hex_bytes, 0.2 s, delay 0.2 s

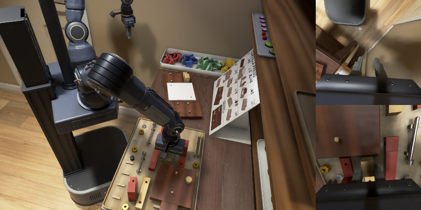R 73 820 521, 0 100 0, -97 0 25, 26. L -158 664 1284, 0 100 -1, -39 1 92, 30. Base. Camera 1601, 2 70 71, 100 -3 0

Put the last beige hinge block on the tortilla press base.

7A281575B7F77FF7E3FEC800800800800800800B93800800800
